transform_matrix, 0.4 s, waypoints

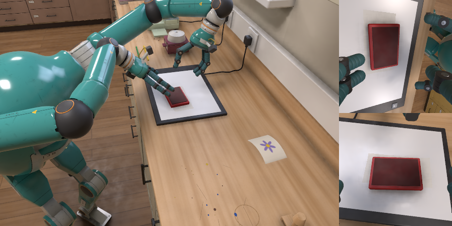R 344 350 104, 48 57 -67, 80 -60 7, 126, tips 0 -75 146, 12 74 147, -12 74 147. L 414 415 150, -29 -35 -89, -58 -67 46, 75, tips 0 47 145, 12 -45 146, -12 -46 147. Camera 796 -318 660, -40 63 -66, 85 53 1
right matrix: 0.357 0.800 0.482 0.344 0.570 -0.596 0.566 0.350 0.740 0.073 -0.669 0.104; gripper: 0.126; thumb: 0.000 -0.075 0.146; index: 0.012 0.074 0.147; middle: -0.012 0.074 0.147
left matrix: 0.762 -0.579 -0.290 0.414 -0.647 -0.675 -0.354 0.415 0.009 0.458 -0.889 0.150; gripper: 0.075; thumb: 0.000 0.047 0.145; index: 0.012 -0.045 0.146; middle: -0.012 -0.046 0.147

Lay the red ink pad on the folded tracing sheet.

right matrix: 0.358 0.800 0.482 0.332 0.572 -0.596 0.564 0.334 0.738 0.074 -0.671 0.130; thumb: 0.000 -0.076 0.146; index: 0.012 0.073 0.147
left matrix: 0.762 -0.579 -0.289 0.414 -0.647 -0.679 -0.346 0.415 0.004 0.451 -0.892 0.150; thumb: 0.000 0.046 0.145; index: 0.012 -0.045 0.147
